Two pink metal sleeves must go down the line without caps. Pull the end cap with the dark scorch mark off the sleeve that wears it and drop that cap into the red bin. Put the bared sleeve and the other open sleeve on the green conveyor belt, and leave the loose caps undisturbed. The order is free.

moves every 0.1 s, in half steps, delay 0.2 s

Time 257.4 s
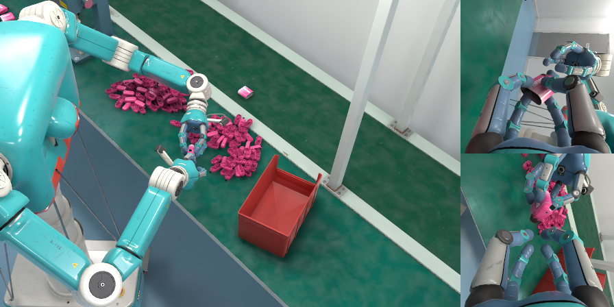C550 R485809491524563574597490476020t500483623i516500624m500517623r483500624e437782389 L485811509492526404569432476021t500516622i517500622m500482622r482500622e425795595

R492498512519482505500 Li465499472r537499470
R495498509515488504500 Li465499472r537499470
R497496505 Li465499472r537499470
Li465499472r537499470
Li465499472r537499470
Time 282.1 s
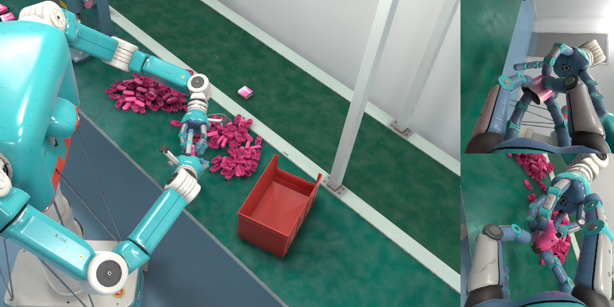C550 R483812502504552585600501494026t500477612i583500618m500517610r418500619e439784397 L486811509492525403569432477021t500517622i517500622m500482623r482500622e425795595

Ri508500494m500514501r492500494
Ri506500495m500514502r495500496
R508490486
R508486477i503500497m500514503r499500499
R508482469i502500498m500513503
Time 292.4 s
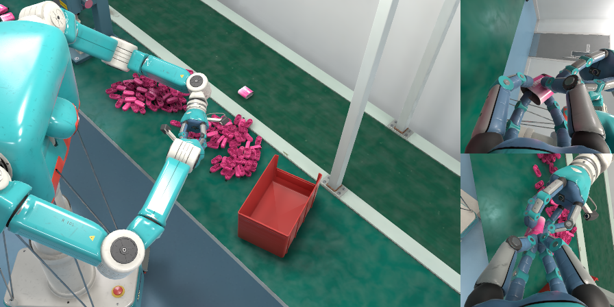C550 R484804501505574567600500493000t500494623i505500625m500506626r495500625e450769401 L485812510492527404570433476021t500516621i517500622m500482623r482500622e425795595

R494512513t500506497i488500494m500486494r514500495 L496480482
R494514515i488500493m500486492r513500493 L497478481
Rt500508495i486500491m500485489r513500490
Rt500508495i487500492m500486490r511500491 L496476478
Rt500508496i487500493m500484493r513500494
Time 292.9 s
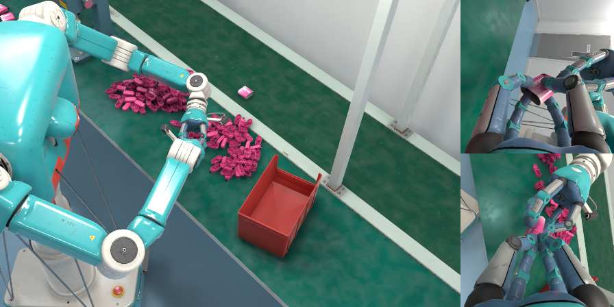C550 R484804501505574567600500493001t500493624i506500625m500507627r496500626e450769401 L485812510493527404570433475021t500516621i517500622m500482622r482500622e425795595

hold
R494514515
R493514517 L496476478
R495516519 L496474476
hold
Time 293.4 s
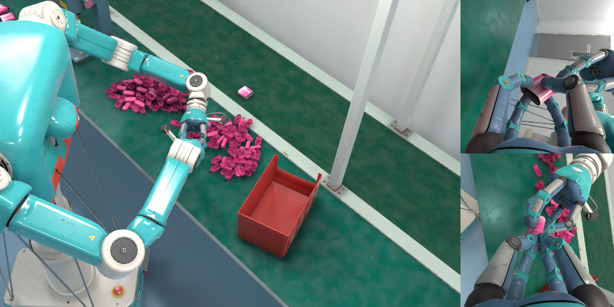C550 R484804501505574567600500493001t500493624i507500625m500507627r496500625e450769401 L485812510493528404570433475021t500516621i517500622m500482622r482500622e425795595

hold
L495472474
hold
hold
R493518519 L495472474
R493520519 L495470472
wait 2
R491520518 L497470472
R488520520 L500470471
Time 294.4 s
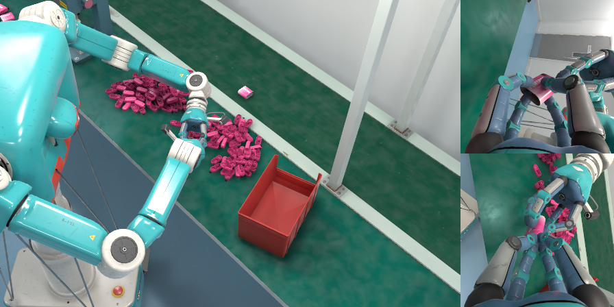C550 R485804501505574567600500493001t500493624i507500625m500507628r496500626e450769401 L485812510493528404570434475021t500516621i517500621m500482622r482500622e425795596

hold
hold
R492518521 L495470474
R497518520 L491468473
L489470472
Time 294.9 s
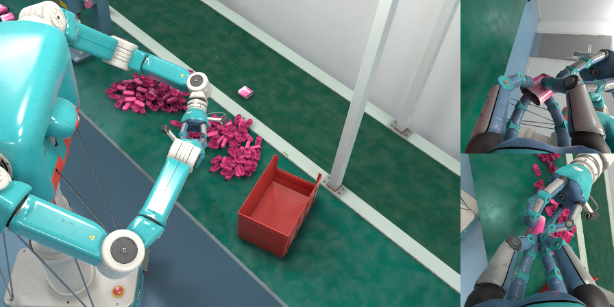C550 R485804501505574567600499493001t500493624i507500625m500507628r496500626e450769401 L486812510493528404570433475021t500516621i517500621m500482622r482500622e425795595

hold
R493520517i486500493 L493470471
R491520518 L497470472
hold
hold
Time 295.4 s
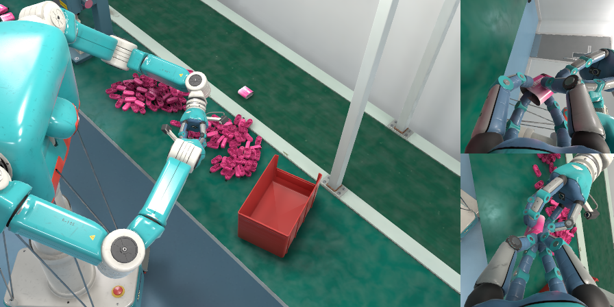C550 R485804501505574567600500493001t500493624i507500626m500507628r496500626e450769401 L485812510493528404571434475021t500516621i517500622m500482623r482500622e425795596

L496468470
R490520520
hold
R492522521
hold
hold
R490522520 L496466468
R490522522
hold
hold
R492524523 L494464467
R491524525 L495464465
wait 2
R489518518 L496470470
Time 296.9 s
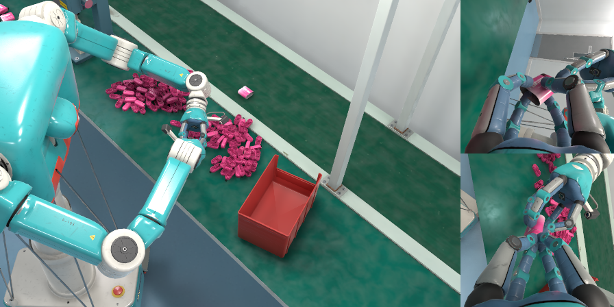C550 R485804501505574567600500493001t500493624i507500626m500507628r496500626e450769401 L485812510493529405571434475021t500516621i517500622m500482623r482500622e425795596

R488512513 L496476476
R489506509 L496484482
R491500504 L499490489
R491496502 L500496494
R494494500i487500492m500485490r512500491 L501500498
R496496499508500500500i487500493m500484492r514500493
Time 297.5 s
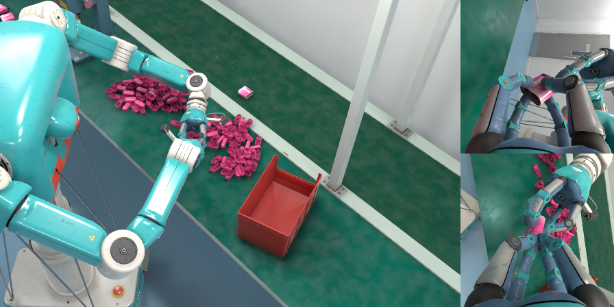C550 R484803500505574567600500493001t500493624i506500626m500507628r495500626e450769400 L485811510492526404570433476020t500516621i517500621m500482622r482500622e425795595

R497498495516500500500t500509495i486500491m500485489r513500490 L499498502
R499500489523500498500i485500491m500484489r514500490
R499502487528500497500t500510494i484500490m500482488r516500489
R499502487530500498500t500511494i483500489m500481488r517500489 L498496499
R499502489530500498500t500512493i482500488m500480487r518500488
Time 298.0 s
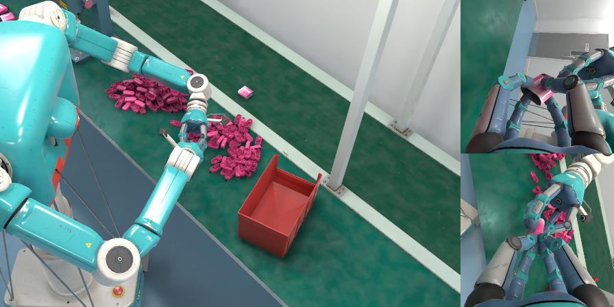C550 R484804500504567574600501494001t500493624i506500625m500507626r495500625e446773397 L485812510492526404569432476020t500516621i517500622m500482623r482500622e425795595

R498502491523500498500t500513493i480500487m500479486r519500487
R500502494515502498500t500513492i479500486m500478485r521500486
R499498498508502500500t500514491i478500485m500477484r522500485
Rt500515491i477500484m500475483r523500484
Rt500516490i476500483m500474482r524500483
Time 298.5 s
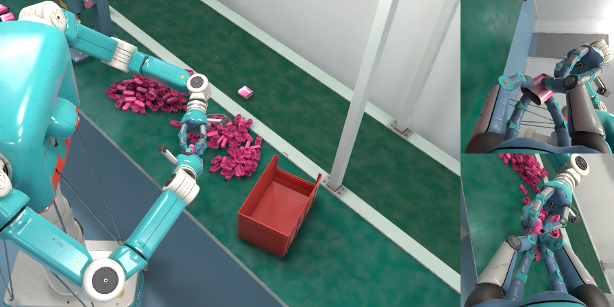C550 R484805497506548588600500493000t500493624i505500624m500507625r495500624e438783392 L485812510492526404569432476020t500516621i517500622m500482623r482500622e425795595

Ri475500482m500473481r525500482
Ri481500488m500477485r522500485
Rt500505497i495500497m500485490r505500497
Rt500482506i528500506m500513503r472500506
Rt500453505i563500500m500542504r436500500
Rt500443501i580500489m500559501r420500489
Rt500457497i568500479m500556496r432500479
Rt500475495i534500485r460500480
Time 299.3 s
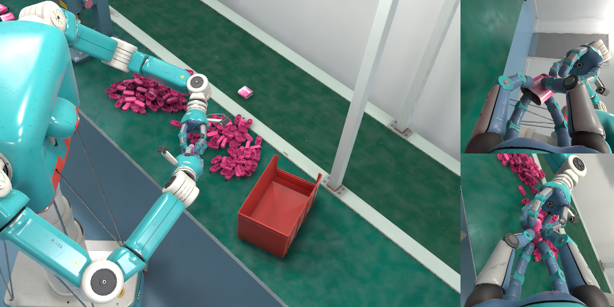C550 R484805497506547588600501493010t500486626i516500628m500509626r484500628e437784392 L485812510492526404569432476020t500516621i517500622m500482623r482500622e425795595

Rt500486496i513500491r482500487
Rt500491497i506500495m500507497r492500494
Rt500501498i509500492m500499498r496500497
Rt500511499m500489499
hold
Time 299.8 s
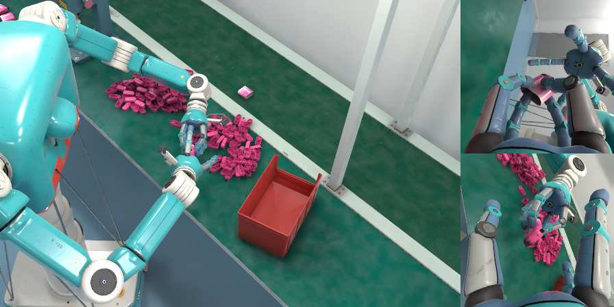C550 R484805497506547588600501493126t500428624i587500616m500571624r405500610e438784392 L485812510492526404569432476020t500516621i517500622m500482623r482500622e425795595

Rt500511499m500489499
Rt500508500m500489500
Rt500506500m500488500
Rt500505500m500488500
Rt500505500m500488499
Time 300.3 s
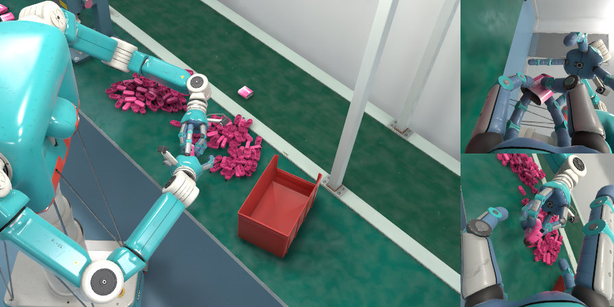C550 R484805497506547588600501493101t500442623i592500612m500557623r403500608e438784392 L485812510492526404569432476020t500516621i517500622m500482623r482500622e425795595

Rt500507500m500488495
Rt500508500m500488492
Rt500508500m500487489
Rt500508497m500488492
Rt500509495m500491496
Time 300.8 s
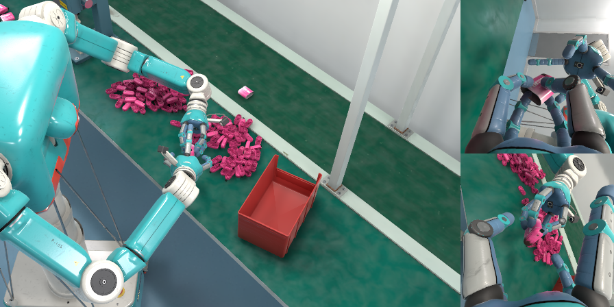C550 R484805497506547588600501493077t500450623i592500612m500540621r403500608e437784392 L485812510492526404569432476020t500516621i517500622m500482623r482500622e425795595

Rt500510492m500497499
Rt500512490m500497499
Rt500511493
Rt500508496m500498500
Rt500502502i503500497m500492497r501500501
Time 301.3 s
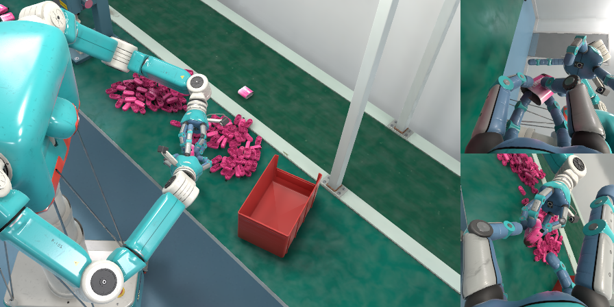C550 R484805497506547588600501493047t500467615i592500612m500527611r403500608e437784392 L485812510492526404569432476020t500516621i517500622m500482623r482500622e425795595

Rt500493503i504500496m500499500r501500500
Rt500499499
R499498502t500506496m500499500
R499502510t500506498i503500497m500502501r497500497
R501506519t500503499r497500497
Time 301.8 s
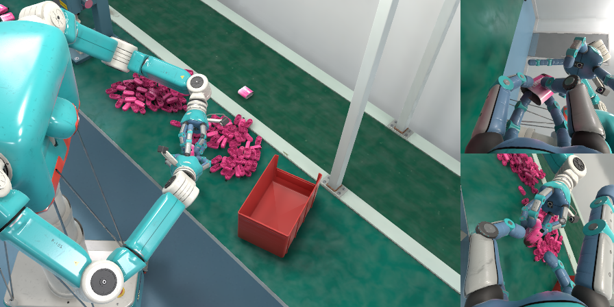C550 R484805497506547588600501493040t500470614i592500612m500523610r406500610e438784392 L485812510492526404569432476020t500516621i517500622m500482623r482500622e425795595

R500508525
R500508523r497500497
R499504512
hold
hold
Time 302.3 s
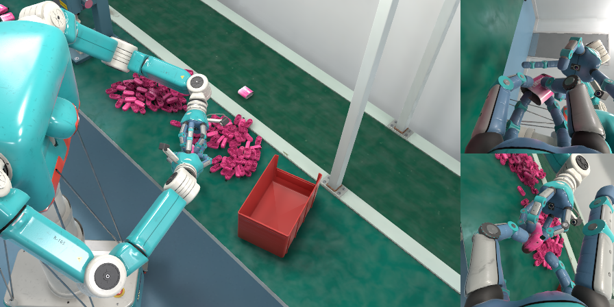C550 R484807502506547588600501493036t500475611i591500613m500524611r407500612e438785397 L485812510492526404569432476020t500516621i517500622m500482623r482500622e425795595

hold
R500498506
R501502513e508496508
R500504515
R499502512
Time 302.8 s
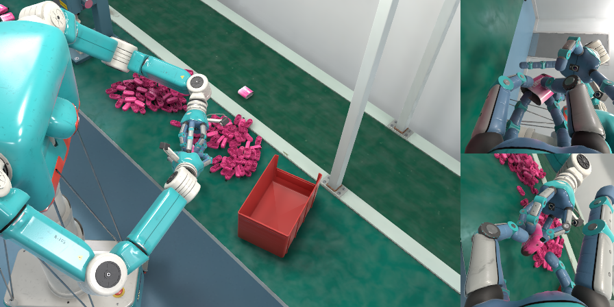C550 R484808503506547588600501493036t500475611i591500613m500525611r407500612e439785397 L485812510492526404569432476020t500516621i517500622m500482623r482500622e425795595

hold
hold
Rt500504500i505500496m500496500
Rt500505500m500495500
Rm500495500
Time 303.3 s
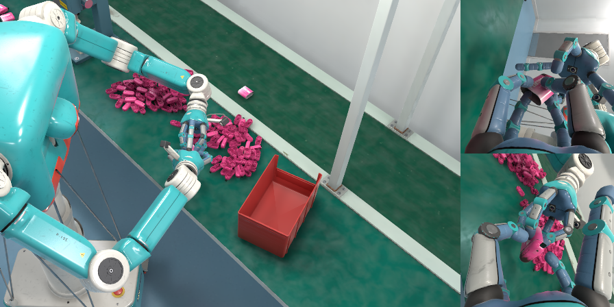C550 R484809505506547588600501493036t500475611i591500613m500525611r407500612e440785399 L485812510492526404569432476020t500516621i517500622m500482623r482500622e425796595

Rt500503500m500495500
Rt500503500m500495500
Rt500503500m500495500
Rt500504500m500495500
Rt500504500m500495500
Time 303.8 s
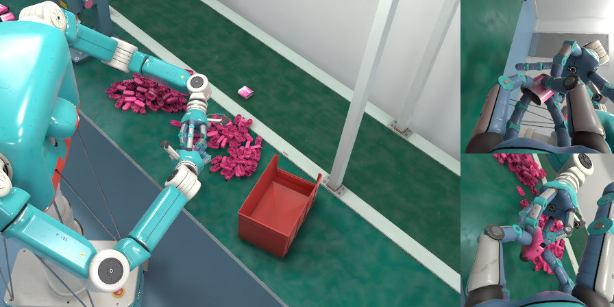C550 R484809505506547588600501493022t500482611i596500609m500517611r407500612e440785399 L485812510492526404569432476020t500516621i517500622m500482623r482500622e425796595

Rt500504500m500495500
Rt500499500m500497500
Rt500506495i499500501m500489492r498500498
Rt500513489i497500503m500480482r500500499
Rt500518485i494500505m500475474r503500502
Rt500517486i493500505m500476476r504500503
Rt500518486i494500504m500475476r503500502
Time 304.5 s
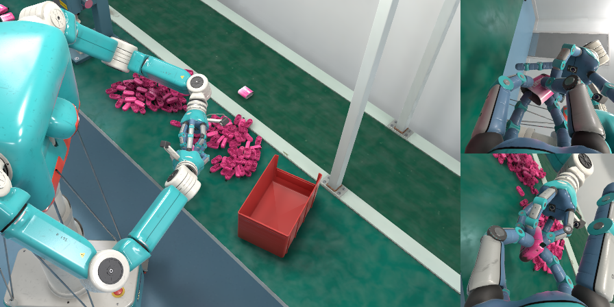C550 R484809505506547588600501493013t500485610i595500609m500512611r408500613e440785399 L485812510492526404569432476020t500516621i517500622m500482623r482500622e425796595

Ri495500504r502500501
Ri494500504
hold
hold
Ri496500502m500474475r497500498
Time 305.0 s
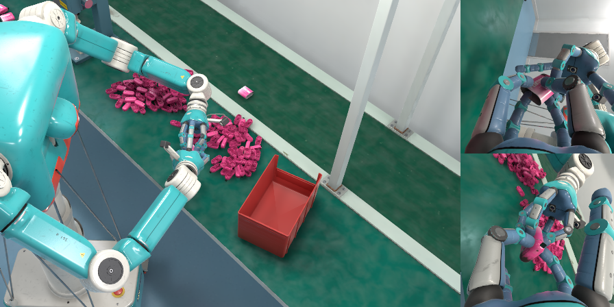C550 R484809505506547588600501493013t500486611i587500616m500512611r418500619e440785399 L485812510492526404569432476020t500516621i517500622m500482623r482500622e425796595

Ri495500502
hold
Ri495500502
L498496501
R499494498 L498498506
R498492493 L500500508
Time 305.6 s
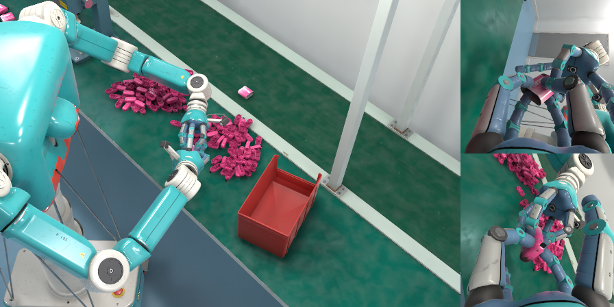C550 R484809505506547588600501493013t500486611i577500621m500512611r418500620e440785399 L485812510492526404570432476020t500516621i517500622m500482623r482500622e425796595

L500502508
R500494494
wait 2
R500492492
L499502510
R500492492
hold
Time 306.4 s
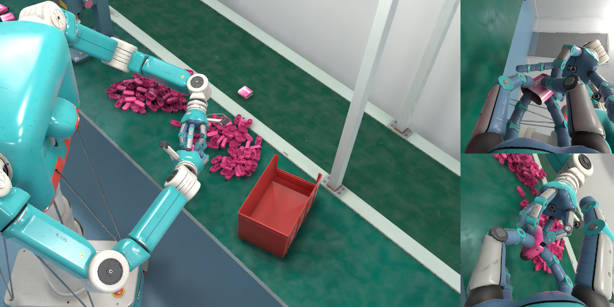C550 R484809505506547588600501493012t500486611i576500621m500512612r418500619e439785399 L485812510492525404569432476021t500516621i517500622m500482623r482500622e425796595

L501502511
R500492492
hold
R500492492t500519484m500473472 L501502511
R499492489
L501502513
R501492490
hold
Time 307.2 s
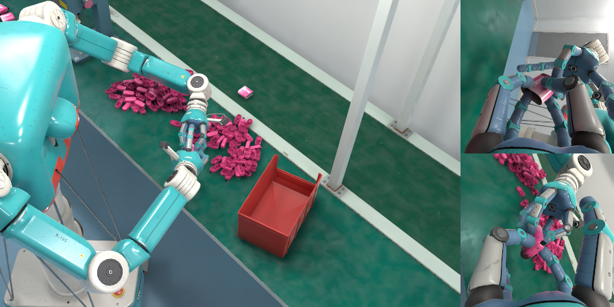C550 R484808504506547588600501493011t500487612i576500621m500512613r418500619e439785398 L485812510491525404569432476021t500516621i517500622m500482623r482500622e425796595

hold
R501492490 L501504513
R501490488 L502504515
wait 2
R500490485 L502506517
hold
L501508519
R502490486
hold
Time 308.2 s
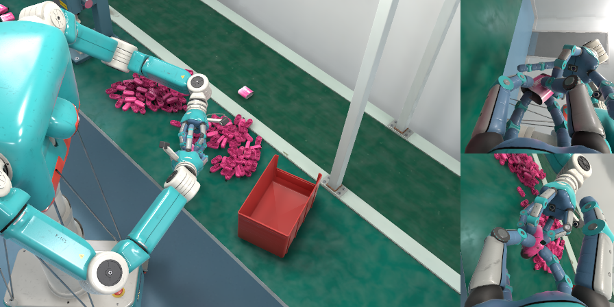C550 R484808504506547588600501493011t500487613i576500621m500512613r417500619e439785398 L485812510491525404569432476021t500516621i517500622m500482623r482500622e425796595

hold
R502488484 L503506519
R501486482 L502508521
hold
R502488484
Rt500518481
hold
R502488484501500498500
R503490482505500497500 L504508524
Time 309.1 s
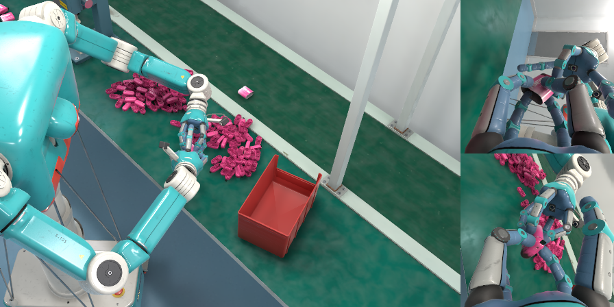C550 R484808504506547588600501493011t500488613i576500621m500511614r417500619e439785398 L485812510491524403569432476021t500516621i516500622m500482623r482500622e425796595

R503490482511500499500
R501490482513500499500 L504506524
R501492480511502499500t500521480m500470468
R503492480507502498500 L504506524
hold
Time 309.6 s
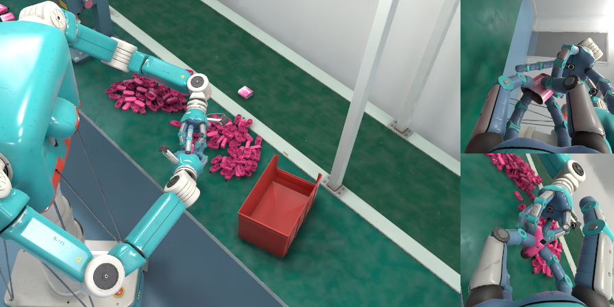C550 R483808504505539592600501494011t500488613i576500621m500511614r417500619e437788398 L485812511491525404569432476021t500516622i517500622m500482623r482500623e425796595

hold
hold
R501492482502500499500
R501492480504500499500
R501494480506502500500 L504504524
R503492482506502500500
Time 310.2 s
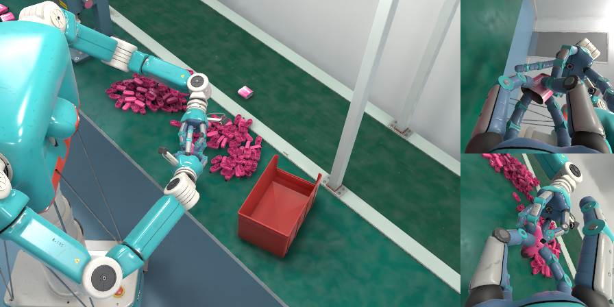C550 R484808504506536593600500494010t500488614i576500621m500511615r417500619e435790398 L485812511491525404569432476021t500516622i517500622m500482623r482500623e425795595

R503492482504500499500
hold
hold
R503492480499496502500 L502504523
R505492481501490504500
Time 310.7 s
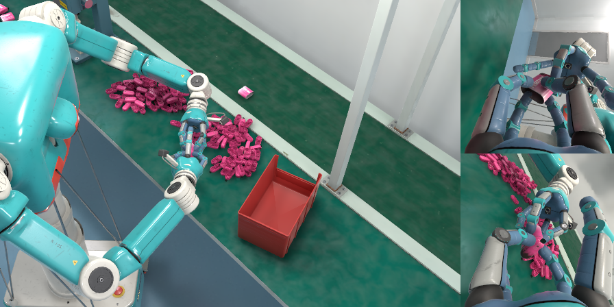C550 R484808504506532594600500494010t500488615i576500621m500511615r417500619e433792399 L485812511491525404569432476021t500516622i517500622m500482623r482500623e425795595

R507492481500490506500 L502506523
R507492481500490506500 L500506523
hold
Rt500521478m500470464
L499504518
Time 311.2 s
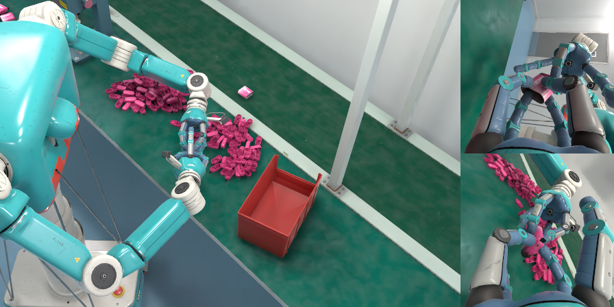C550 R484808504497532595600505502011t500488615i576500621m500512616r417500619e435791401 L485812511492525404569432476021t500517622i517500622m500482622r482500623e424795596

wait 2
R506494487 L498502514
R503494490 L499500510
R502496494 L498498506
R499498498t500517485m500474474r499500499 L498496501
R498498499500500500500t500506496m500489493
Rt500499500m500501500r499500500
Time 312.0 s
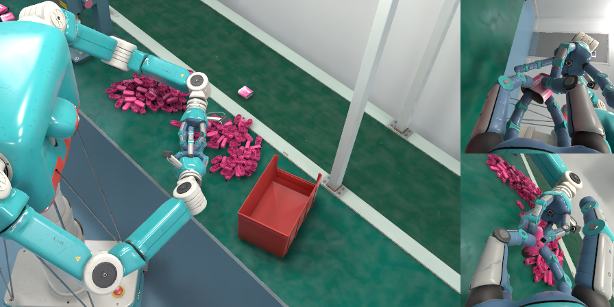C550 R484808504496532595600505502011t500488614i576500621m500512616r417500619e435791402 L485812511492526404569432476021t500516622i517500622m500482622r482500623e424795596

Rt500498500m500502500 L499494502
Rt500497500m500504500
R498496499t500495500m500505500
Rt500490498i509500495m500510497r493500495
Rt500488498i514500492m500512496r491500494
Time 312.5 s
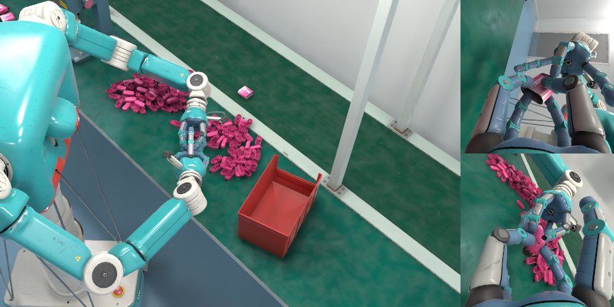C550 R484808504496532595600505502013t500487614i576500621m500514616r418500619e435791402 L485812512492526404570432476020t500516621i517500622m500482622r482500622e424795596

Rt500492498m500508496r490500492
Rt500497498i512500492r492500494
Ri508500494
Ri506500495m500500499r496500497
hold
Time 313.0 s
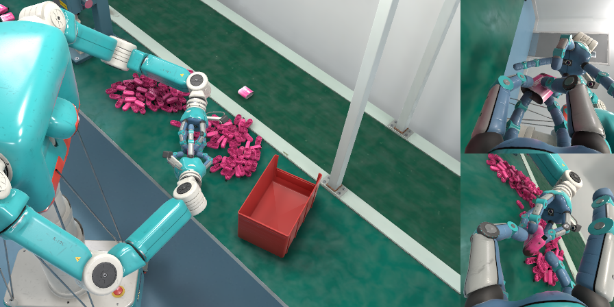C550 R484808504496532595600505502037t500474612i590500614m500525612r408500612e435791402 L485812512492526404569432476020t500516621i517500622m500482622r482500622e424795596

R499496496499506496500
R498494491500512494500i501500499
R496494491500512494500
R498494493500510494500
R499494496
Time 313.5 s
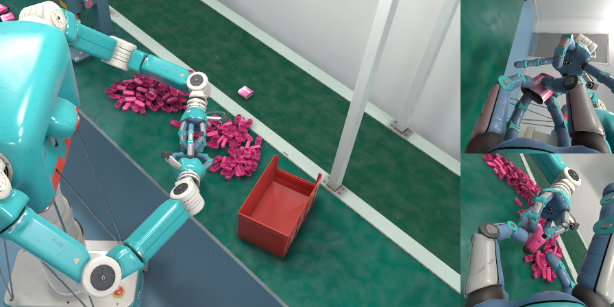C550 R484808503501532595600503498037t500475611i595500609m500525611r404500609e434791399 L485812512492526404570432476020t500516621i517500622m500482622r482500622e424795596

hold
hold
R497506497494500500500 L498494493
R497516495487500501500 L497490487
R499516498487500501500
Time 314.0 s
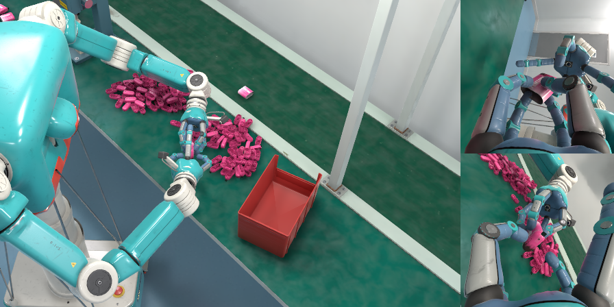C550 R484808502506532594600500494037t500475611i596500608m500525611r404500609e433792397 L485812512492526404569432476020t500516621i517500622m500482622r482500622e424795596

R499512502491500502500 L499496498
R498510508496500501500
R499504512498500499500 L498496499
R500500508
hold
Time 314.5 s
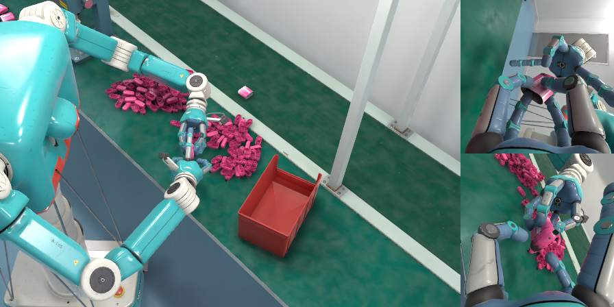C550 R483813502506540591600500494037t500475611i596500608m500525611r404500609e434790397 L485811510492526404569432476020t500516621i517500622m500482622r482500622e425795595

hold
hold
Rt500505500m500495500
hold
Rm500495500
Rt500503500m500495500
